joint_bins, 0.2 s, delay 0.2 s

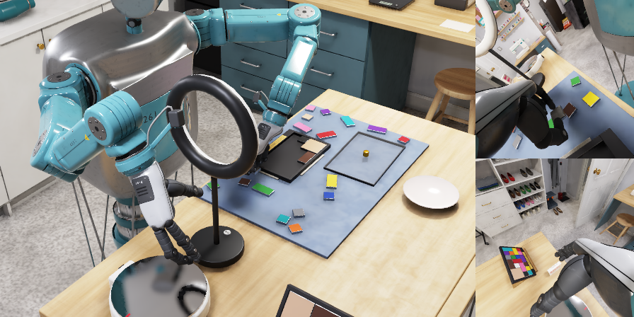R joints 102 43 -39 52 57 -102 71, 631 -432 329, 25 61 -75, 50 -75 -44, 96, tips 15 -12 123, 21 106 124, 4 106 125. L joints 103 42 -107 116 103 -41 -23, 399 66 50, -4 0 -100, -3 100 0, 12, tips 17 -27 107, 18 -65 108, 6 -44 67. Torso joints 284. Base. Camera 1172 -1025 1010, -50 66 -57, 80 60 -1

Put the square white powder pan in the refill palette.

127 128 128 128 128 129 128 255 128 128 128 128 128 128 128 128 128 122 150 133 112 148 105 86 0 128 128 128 128 128 128 128 128 127 130 128 128 128
